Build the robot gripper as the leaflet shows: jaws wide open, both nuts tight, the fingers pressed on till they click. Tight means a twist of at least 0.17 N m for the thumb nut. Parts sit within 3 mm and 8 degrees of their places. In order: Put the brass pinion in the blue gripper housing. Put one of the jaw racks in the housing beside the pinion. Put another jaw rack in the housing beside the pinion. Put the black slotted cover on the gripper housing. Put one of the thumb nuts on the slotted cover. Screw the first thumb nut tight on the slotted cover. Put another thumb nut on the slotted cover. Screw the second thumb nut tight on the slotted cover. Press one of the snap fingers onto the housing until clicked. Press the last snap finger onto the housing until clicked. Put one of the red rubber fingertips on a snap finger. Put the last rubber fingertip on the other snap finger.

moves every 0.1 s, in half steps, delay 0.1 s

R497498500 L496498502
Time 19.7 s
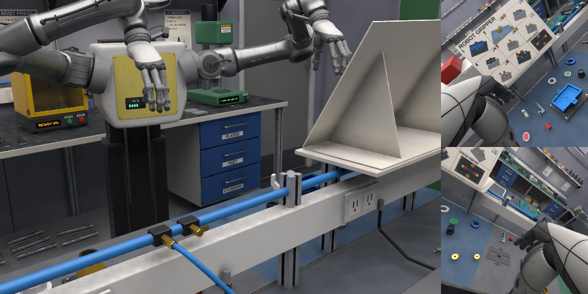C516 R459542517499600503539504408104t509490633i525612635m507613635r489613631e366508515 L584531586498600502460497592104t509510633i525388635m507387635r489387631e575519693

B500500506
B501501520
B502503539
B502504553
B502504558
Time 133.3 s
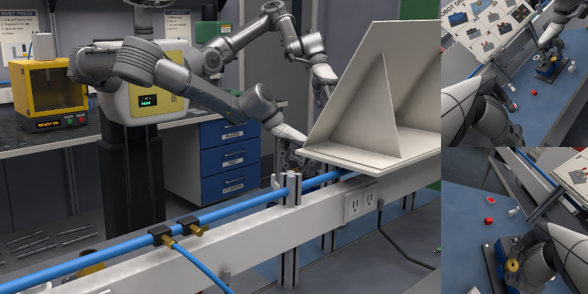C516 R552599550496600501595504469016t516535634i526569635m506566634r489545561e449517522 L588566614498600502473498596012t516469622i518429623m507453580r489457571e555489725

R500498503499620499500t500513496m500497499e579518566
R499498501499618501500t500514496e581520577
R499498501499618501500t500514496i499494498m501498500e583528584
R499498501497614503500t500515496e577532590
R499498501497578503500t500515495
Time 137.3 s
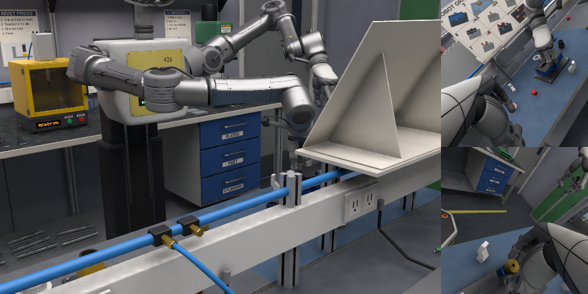C516 R551599552498600496534504594027t515530634i525572635m507573635r489544571e461535532 L588566614498600502473498596012t516469622i518429623m507453580r489457571e555488725

Rt501504500i501500500m500495500
Rt500499500m500499500
Rt500505498i500497499m500498498
Rt501509497i499494499m500495498r500500497
R497498500500502500500t500506498i499496499m500497498
R497498500499538499500t500506499m500496499r500500497
R496498498497582500500t500507499i499496499r500500497e432476437
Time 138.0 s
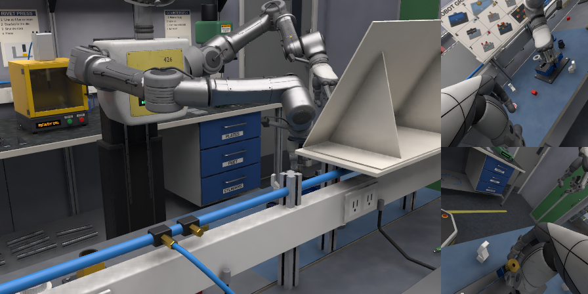C516 R551599552498600497534504594019t516534634i526569635m507569635r489544569e461535532 L588566614498600502473498596012t516469622i518429623m507453580r489457571e555488725

R493496498499598499500t500510498i499495499r500500497e429444437
R494496503502590496500t500510497i499493498m500496499r500500497e459402467
R496498504502580496500t500511497i499492498r500501497e497358506
R496498501500570497500t500512496m499495498r500501497e518358532
R494496500500558497500t501513496r500501497e517406531
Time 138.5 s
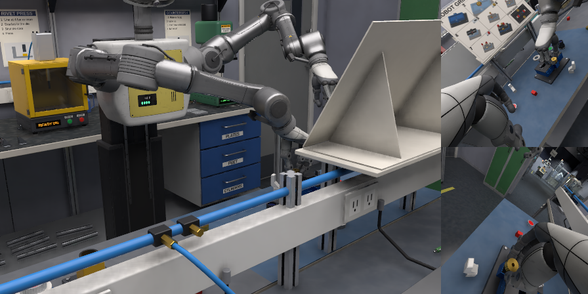C516 R552599551495600498588505547017t516534634i526569635m507567635r489544565e450515523 L588566614498600502473498596012t516469622i518429623m507453580r489457571e555488725

R494498503501550499500t501513496m500497499r500501497
R494498503501550499500t501513496
R496498501500556497500t500513496r500501499
R496498501499580499500t500512496m500496498r500501499e496556487
R497498503499604499500t500512496e524544511
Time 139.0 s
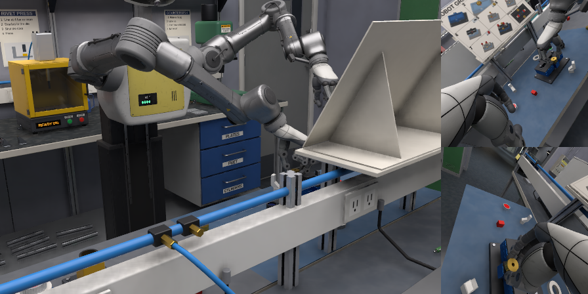C516 R552599551495600500600505500017t516535634i526569635m507567635r489545561e449508524 L588566614498600502473498596012t516469622i518429623m507453580r489457571e555489725

R499498501499616499500t500511496e549528533
R499498501499618499500t500512497e567518553
R499498501497618500500t500513496m500497499e578516567
R497498500499620501500t500514496e580520579
R497496500497620503500t500514496m500498500e580526587
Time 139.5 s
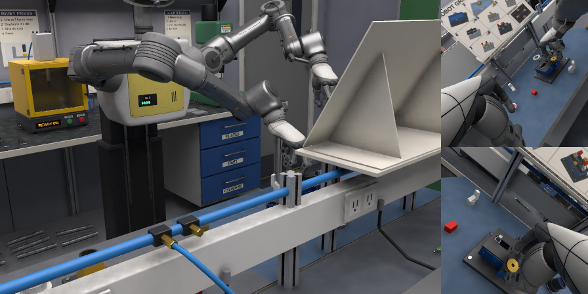C516 R552599550499600504555504417017t516534634i526568635m507566634r489546560e460515532 L588566614498600502473498596012t516469622i518429623m507453580r489457571e555489725

R497496500497608503500t500514496i499496498e573532585
R497496500497568503500t501515496
Rt501515496i499496499
Rt500514496
Rt500514496
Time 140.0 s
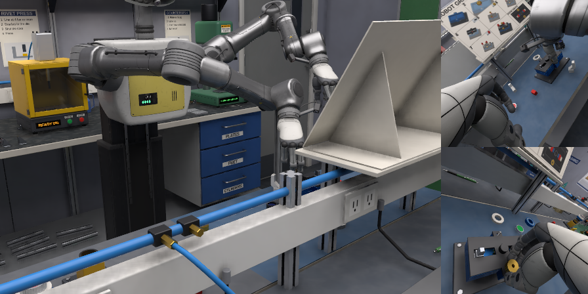C516 R551599549501600503487503401017t516534634i526568635m507566635r489546560e473520546 L588566614498600502473498596012t516469622i518429623m507453580r489457571e555489725

Rt500510497i499497499m500498499
Rt500503500i500499500m500499500
Rt500499500i500501500m500501500
hold
R494498500501490501500i500502500m500502500
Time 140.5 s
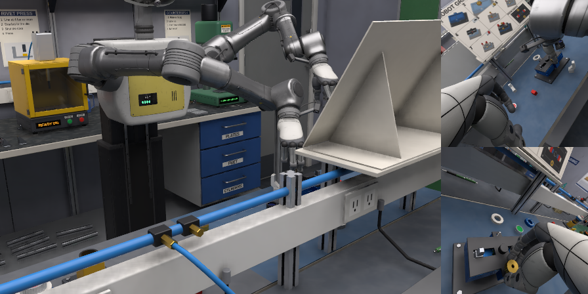C516 R551599549501600503487503401019t515532635i526568635m507566635r489546560e473519546 L588566614498600502473498596012t516469622i518429623m507453580r489457571e555489725

R497498500501450501500t500500499m500502500
R496498498500408500500t500498500i500504500m500504500e450474440
R493498498500386500500t500497500i500503500e434474425
R492498500503382500500i500502500e426482424
R496498498503382500500m500501500r500500501e425490430
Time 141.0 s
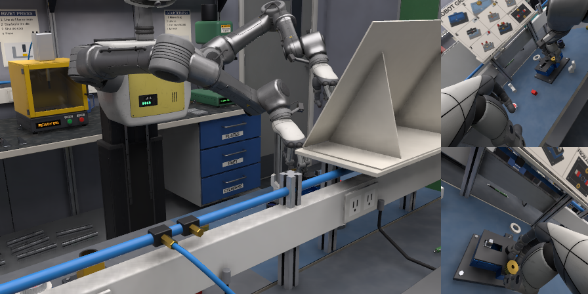C516 R552599549498600502539503408025t515529634i526571635m507571635r489546560e464515536 L588566614498600502473498596012t516469622i518429623m507453580r489457571e555489725

R497502500503382500500m500502500r500498505e430496442
R497498500503382500500i500501500r500499506e444486456
R497502500503386500500m500505502r500499505e466470480
R499498499504412499500r500499503e491458502
R499496499503436497500r500499502e513452520
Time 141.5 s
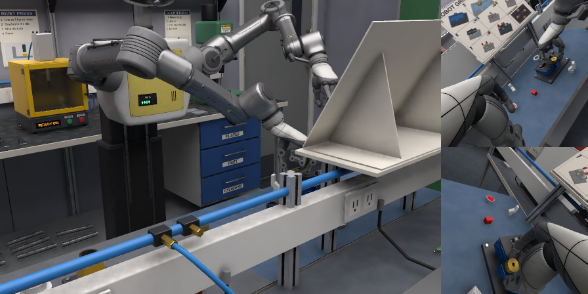C516 R552599551495600499599505486028t515528634i526573635m507573635r489545566e450510524 L588566614498600502473498596012t516469622i518429623m507453580r489457571e555488725

R499494499503450497500m500499500r500499502e523454528
R500494497501454499500m500499500r500500503e518486516
R499498501500452500500r500500503e498550486
R496500504500442500500r500500503e479618462
R494498500501430501500e486654470
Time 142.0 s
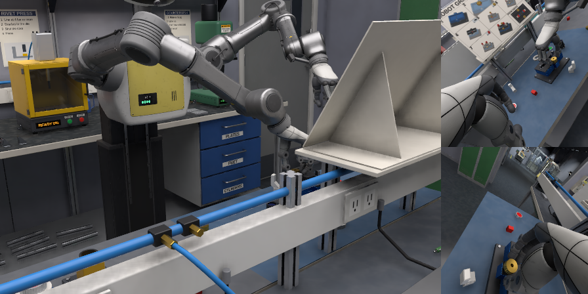C516 R552599551496600498594504535029t515528634i526573635m507573636r489544569e451505526 L588566614498600502473498596012t516469622i518429623m507453580r489457571e555488725

R494498497501422501500e513634502
R496498498500408503500
R498498504500400503500
R497496506501428501500
R496500504501470501500
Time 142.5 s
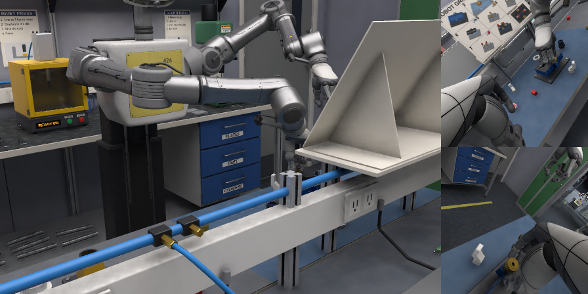C516 R551599551498600496546504589029t515528634i526573635m507573636r489544571e457533528 L588566614499600502473498596012t516469622i518429623m507453580r489457571e554488725

R493498498
R493496498499500501500
Rt500502500i500499500m500498500
R499500501t501505500i500496500m500494500
Rt501505500
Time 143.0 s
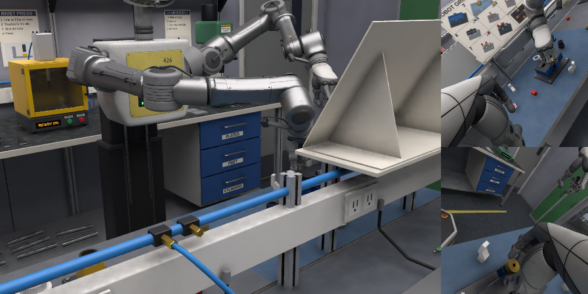C516 R551599551498600497534504594028t515528634i526573635m507573636r489544571e461534532 L588566614498600502473498596012t516469622i518429623m507453580r489457571e554488725

Rt501505500i500496500m500494499
Rt501504500i500501500m500500499
R494498500t500500499i499500500m500498499
Rt500505498i499497499m500495498r500500499
Rt501510497i499493498m500492497r500500497
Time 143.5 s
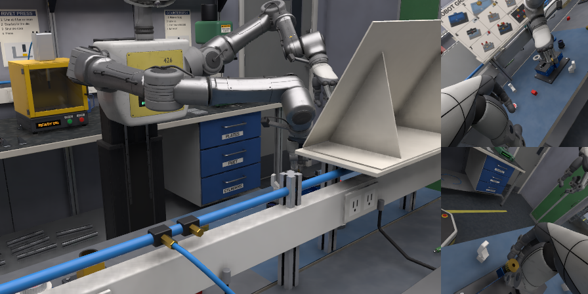C516 R551599552498600496534504594020t516534634i526571635m507569636r489544571e461534532 L588566614498600502473498596012t516469622i518429623m507453580r489457571e555489725

R496498501500506500500t501513497i499492498m500491497
R496498498500540500500t501513496r500500497e470488470
R496498498499576499500t501513496r500500497e437470443
R493496498499594499500t501512497r500500497e433446442
R494498500500596497500t500511497r500500497e453420464
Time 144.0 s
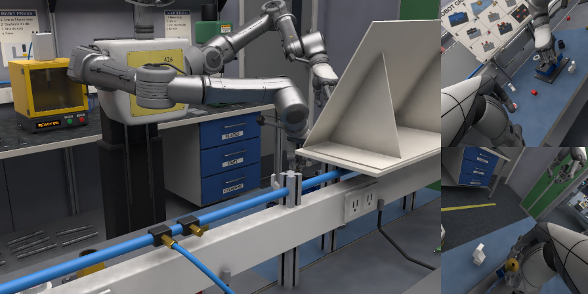C516 R552599551496600496557505582017t516535634i526569635m507567635r489544567e455531526 L588566614498600502473498596012t516469622i518429623m507453580r489457571e555488725

R496498501500586497500t500511497r500501497e479402489
R494496503500574497500t500511497r500501497e492424500
R493498504500566497500t500511497m499495498r500501497e486494491
R493500504500576497500t500512496e474568478
R494498503500588497500t500512496r500501498e487588485 Le504512502
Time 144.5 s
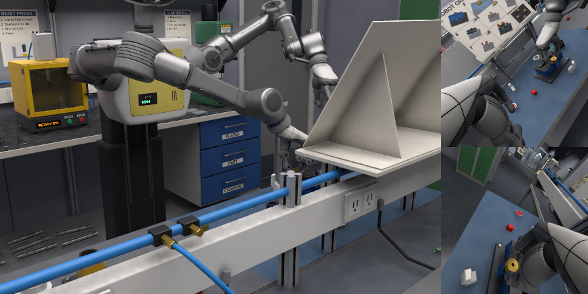C516 R552599551495600498597506524017t516535634i526569635m507566635r489545562e447515521 L588566614498600502473498596012t516469622i518429623m507453580r489457571e555488725

R496496501502568496500t500512496m500494498e500558497
R499498501499532496500t500511497i499492498r500501499
Rt500509497i499493498m500495498
Rt500511497
R497498503500502500500t500514496i498492498m500495498
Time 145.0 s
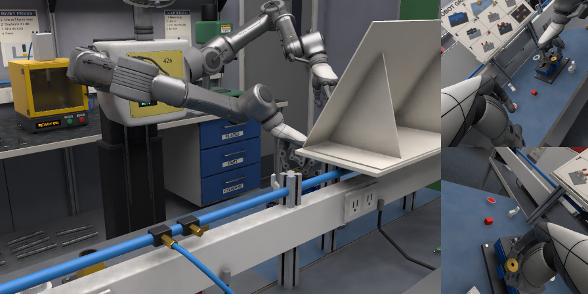C516 R552599550497600500598503479016t516535634i526569635m506565635r489546560e445526519 L588566614498600502473498596012t516469622i518429623m507453580r489457571e554489725

R497498503500534500500t501525491i497487496m500490496r500500501
R497498503500574500500t503533485i497483493m500486493
R497498503500598500500t503533485e555522539
R498498504499602499500t503534485i497481493m499487494r500500499e566514551
R501496507499572499500t503533485m499491496
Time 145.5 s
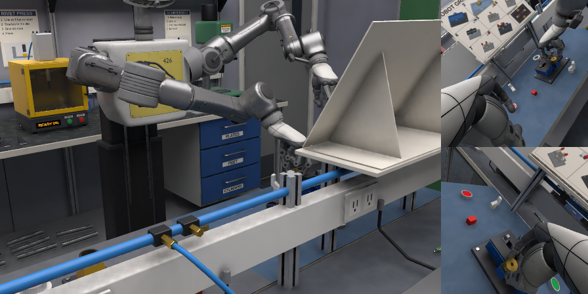C516 R551599549497600503581504441012t516536633i527569635m507561633r489546561e450530523 L588566614498600502473498596012t516469622i518429623m507453580r489457571e554489725

R503496506497534500500t503533485i495480493m500495498
Rt503534485i495480493m500496499
Rt503533485
R503498503500504500500t503533484i496479492
R503498503500534500500t503533484
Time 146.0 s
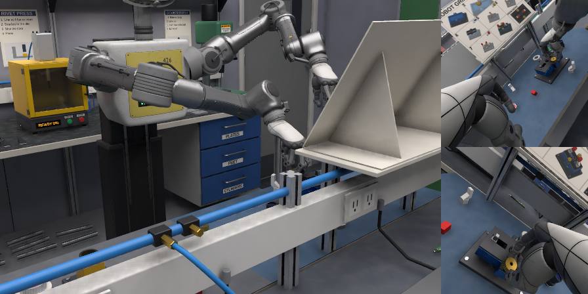C516 R551599549498600502558503419011t516536634i527569635m506558633r489546560e456531528 L588566614498600502473498596012t516469622i518429623m507453580r489457571e555489725

R504498504500574500500t502533485e556514555
R507498505500600500500t502533485e574518578
R510498505499604499500t504533485i497482494m500493496e578490588
R508498503497574500500t504533485e558476569
R507498499497534500500t504533485
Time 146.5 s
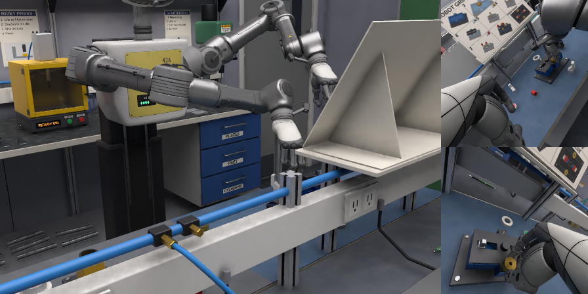C516 R550599549500600504501504400009t516536634i526569635m506555631r489546560e468532540 L588566614499600502473498596012t516469622i518429623m507453580r489457571e555489725

Rt504533485
Rt504533485
Rt503529488i498484495m500495497
R507496496t501512496i499493498m500499499
R507494496t500499500i500501500m500502501
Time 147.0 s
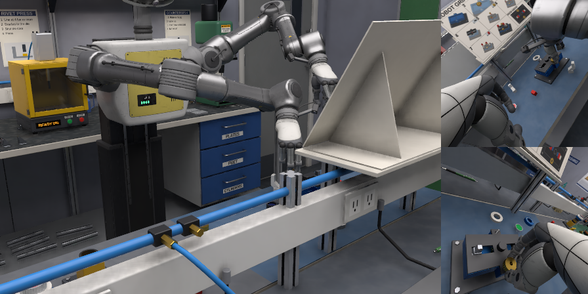C516 R550599550500600503487503401009t516536633i525569636m506554631r489546560e471530544 L588566614499600502473498596012t516469622i518429623m507453580r489457571e555489725

hold
R506494497500498500500i500501500m500502501
R506494497500468500500t500501499i500501500m500502500
R504496499500428500500t500500499i500503500m500503500e461478452
R501496499501402499500t499496499i500506500m501509500r500499502e442476431
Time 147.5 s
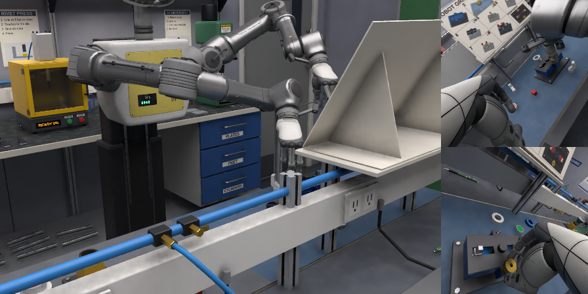C516 R550599549499600503495503400016t516532634i525571636m505558632r489546560e470529542 L588566614498600502473498596012t516469622i518429623m507453580r489457571e555489725

R501496499501394499500t499495500m501516502r500499506e434476428
R500498500501392499500i500503500m502517503r500498508e431484433
R497496500501392499500t500498501r500498507e429486437
R494498500503394500500m500502501r500499505e434488449
R494502500503396500500t500501500i501499500m500501502r500500503e444486459
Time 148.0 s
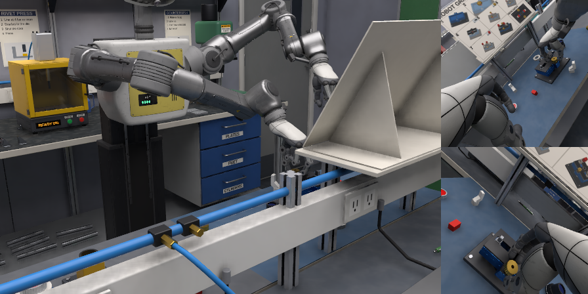C516 R552598550496600501575503434031t515527634i525576636m507573634r489544568e454523525 L588566614498600502473498596012t516469622i518429623m507453580r489457571e555488725

R497500497503426497500t500501500i500498500m500502502r500500502e464490476
Ri500497500m500503502
Ri500498500
Rm501500500
Rm500499500
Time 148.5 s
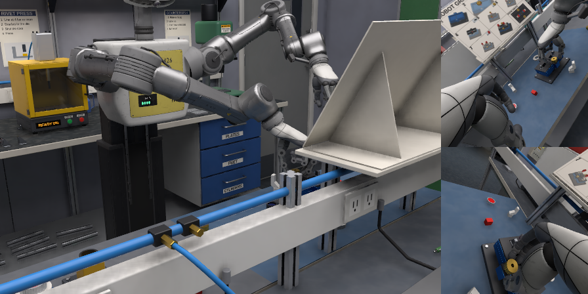C516 R552599550497600500598503479030t515528634i525573636m507574636r489543571e447521520 L588566614498600502473498596012t516469622i518429623m507453580r489457571e555489725

hold
hold
R496500498
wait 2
R496498501m500499499
hold
Rt500502500i500497500m500496500
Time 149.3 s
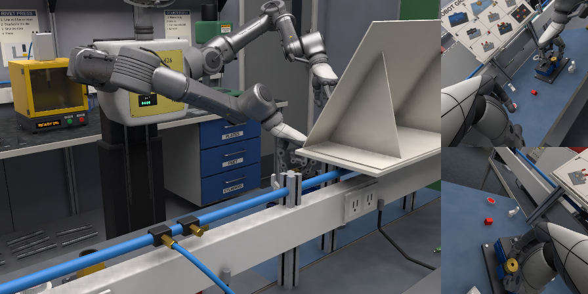C516 R552599550497600501598503479029t515528634i526573636m507573635r489543571e446521520 L588566614498600502473498596012t516469622i518429623m507453580r489457571e555489725

R497498500t501505500i500494500m500495500
R497500500500498500500
Rt501504500i500499500m500495500
Rt501504500m500495500
Rm500495500
R496498501t500499500i499497499m500499499
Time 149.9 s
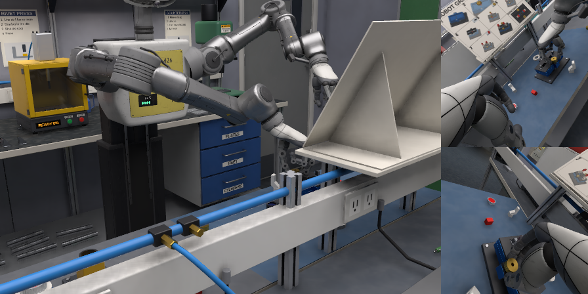C516 R552599550497600501598503480019t516534634i526571636m507567636r489543571e446521520 L588566614498600502473498596012t516469622i518429623m507453580r489457571e555489725

Rt501510497i499491498m499494497r500500499
R496498501500516500500t502523491i498485495m499488494r500500497
R496498501500554500500t504535485i497479493m499482492
R497498503500588500500t504533485m500485493r500500497e547518530
R498498504500604500500t503532486i496479493r500500497e564514547
R500496506497590500500t503532486i496478492m500495498r500500497
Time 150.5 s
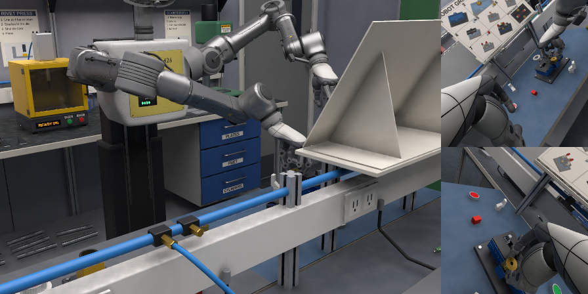C516 R551599549497600502586504449010t516537633i527570636m506558632r489543568e450524522 L588566614498600502473498596012t516469622i518429623m507453580r489457571e555488725

R502496509497552500500t503531485i496481493m499497498r500500497
Rt503530486i496480493r500501497
Rt503530486r500501497
Rt503530486r500501497
R508496506500516500500t503530486r500501498
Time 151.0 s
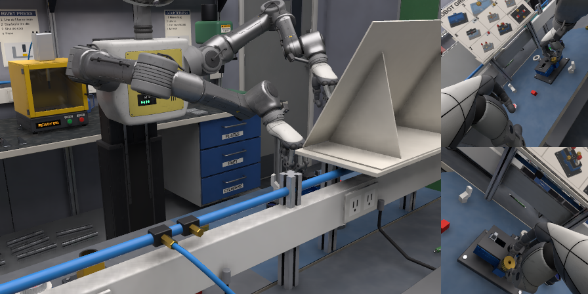C516 R550599548498600503558504418005t517539633i527570636m506550628r489544563e457525528 L588566614498600502473498596012t516469622i518429623m507453580r489457571e555489725

R508496506500554500500t503530486
R510496508499590499500t503530486r500502499e564518567
R512496510499604499500t503530485e577520584
R515494511499592499500t504533485i496480493m500496500
R518494508499554499500t504533485
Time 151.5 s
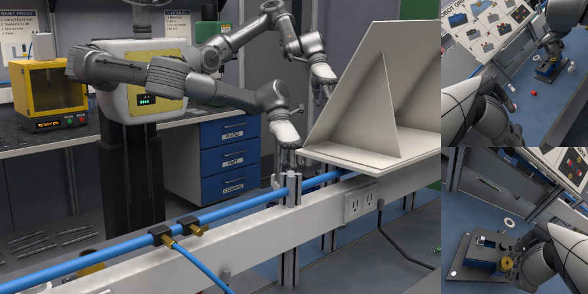C516 R548599548499600504510504401002t517539633i526564635m506550628r489546561e466528537 L587566614499600502473498596012t516469622i518429623m507453580r489457571e555489725

Rt504532485
Rt504532485
Rt504532485
Rt504532485 Lt500501500i500500501
Rt504532485 Lt499505505i500493507m500500509
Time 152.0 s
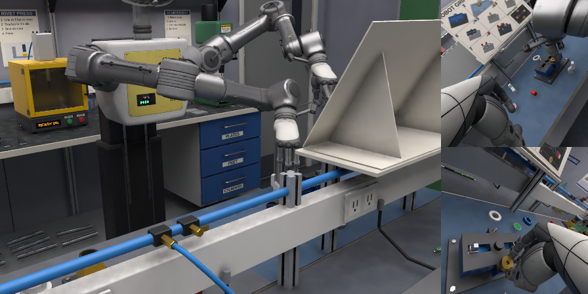C516 R548599549499600504487503401001t517540633i526567636m506548629r489547560e470530543 L587566614499600502473498596012t516469622i518429623m507453580r489457571e555490725

Rt504532485 Lt496518511i499479512m499492529
Rt504532485 Lt494532511i506466510m498463549
Rt504532485 Lt494534506i507468504m500440545
Rt504532484 Lm501442525
Rt504532484 Li504493499m501469505
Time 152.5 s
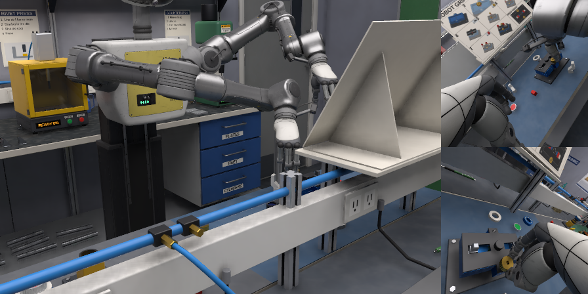C516 R548599549499600503487503401001t517540633i526567636m506548629r489547560e470530543 L588566614499600502473498596086t510503635i523391636m505410634r489457571e555490725

Rt504532484 Lt499504499m501487500
Rt504532485
Rt502520492i498487496m500499499 Lt501497500i500502500m500504500
Rt500504499i500498499m500499500 Lt501492501i500506501m500510500
R517494498t500499500i500501500m500501500 Lt502490500i500509500m500511499
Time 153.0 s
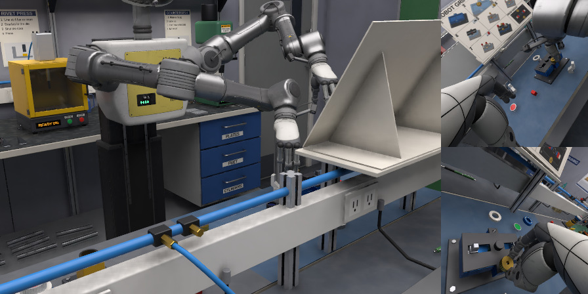C516 R548599549499600503487503401002t517539633i526567636m506548628r489547560e470530543 L588566614499600502473498596101t509507634i526390635m507391635r489457571e555490725

Lt502490500i500510500m500510500
R506496497499502499500t501503499i499500500m500502501 Lt502490500i500510500m500510500
Rm500503502 Lt502490500i500510500m500511500
R506488497t500501499i500503500m500507502 L490500492t502489500i500511500m500511500
R506472497t500497499i500506499m501521505r500498504e505468506 L478506476500502500500t502489500i500511500m500511500
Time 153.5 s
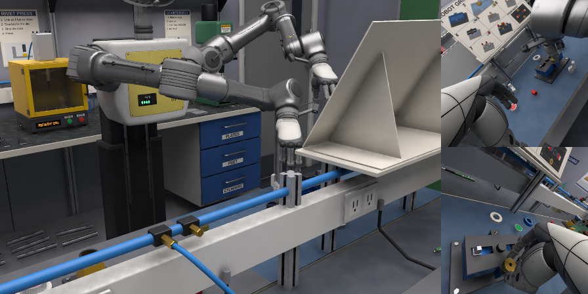C516 R550599549500600503487503401009t516534634i526570636m505547628r489547560e471530543 L588566614499600502473498596068t512491634i526405636m507408635r489457571e555489725

R496456487499498499500t499492499i500510498m501530506r500497507e496446493 L464514457500506500500t502490500i500511500m500511500e558630496
R478450461499490499500t499492499i500506499m502531506r500497507e471444462 L448520440500508500500t502490500i500511500m500510500e572672472
R455456436500482500500t499495500i500501500m501514503r500499506e443456435 L434522422500510500500t501492500i500505500m500505500
R437470414503476500500t500499501i500497501m500501502r500500504e424470420 L423524413500510500500t500498500i500505500m500503500
R429476405503472500500m500495501r500500503 L421520410500512497500t500498500i500503500
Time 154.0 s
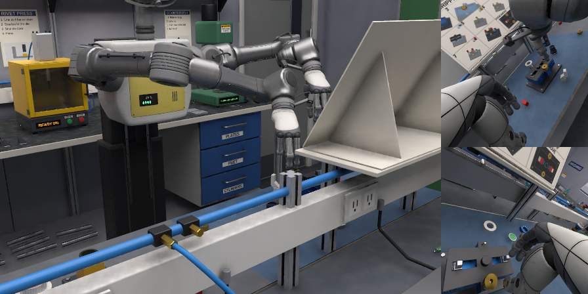C516 R545590540500600502495502400037t515526633i526577635m507580635r489543569e465520536 L577571600498600502478497598040t514477634i526420636m506422635r489457571e568520720

R428486403500472500500i500498500 L423524413499512499500t500498500m500502500
R429490405500472500500 L427526417500510500500t500501500m501500500
R431490406500472500500 L427526420500510500500t500501500i500501500
R429492405500472500500 L426524419500512500500t500499500
R429494405500472500500 L425524414499512499500
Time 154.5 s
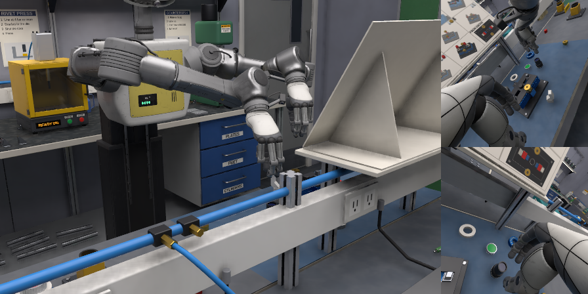C516 R528587515500600503521503402032t515526634i526575636m507575636r489543571e440516516 L558578577499600503488497599038t514477634i525423636m507423635r489457571e578545692

R429494405500474500500 L425524414499510499500m499501500
R429494405501474499500 L426526416497510500500
R429494405501472499500e399496476 L429526416499510501500
R428494406500472500500e403494483 L430526418500510500500
R429494405500472500500e411496489 L429526416499512499500
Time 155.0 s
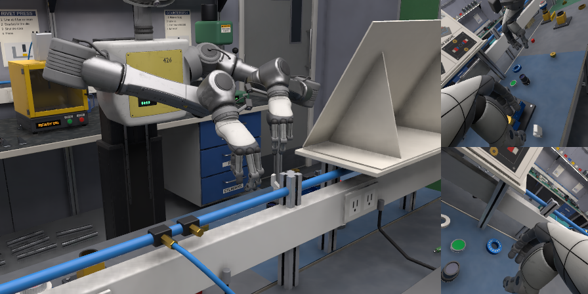C516 R511586491499600503544503410032t515526634i526575636m507575636r489543571e412515506 L539585554499600503497497600035t514475634i525424636m506424635r489457571e576558663

R431496406501472499500e418498493 L426526416497512500500
R432494405501472499500e429496497 L426526416497510500500
R431494406499474499500e438496500 L427526417499510501500
R432496408499474499500e450496502 L430526418499510501500
R433496409500472500500 L430524418497510500500
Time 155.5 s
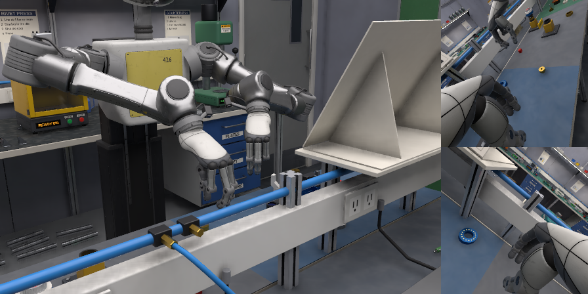C516 R494585466498600503565503424032t515526634i526575636m507575636r489543571e391513504 L520592531499600504507496600035t514475634i525424636m506424635r489457571e566565637

R436494412500474500500 L430526418497510500500
R444494421499476499500 L432526416497510500500
R453496434499480499500 L433526418497510500500
R464496449500486500500 L434524419497510500500
R476498468499490501500 L437522422497510503500
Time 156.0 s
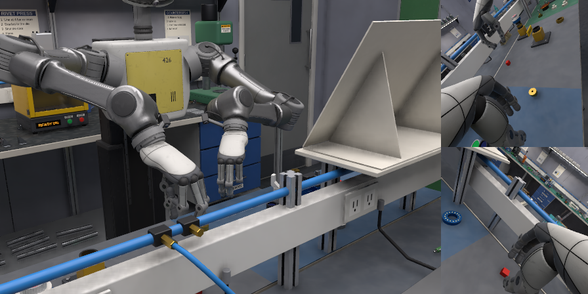C516 R480585445498600503580503440032t515526634i526575636m507575636r489543571e383512505 L501599509500600504516496599035t514475634i525424636m506424635r489457571e552567615

R491496487 L444520430497510503500
R497496500 L453516443497508500500
L464510457497504500500
R500496506500500500500 L477508472496502501500
L492504488
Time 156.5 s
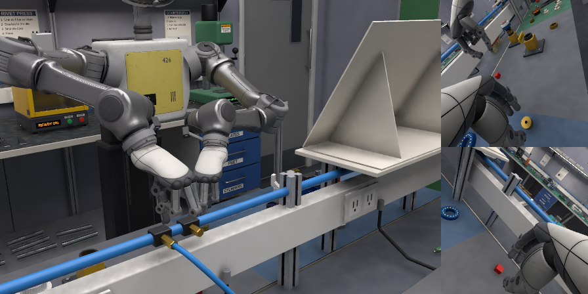C516 R477585442497600502582503442032t515526634i526575636m507575636r489543571e383513505 L488604493500600504523496597035t514475634i525424636m506424635r489457571e536565600

L501500499
R501498504
L501498504500500500500
hold
hold
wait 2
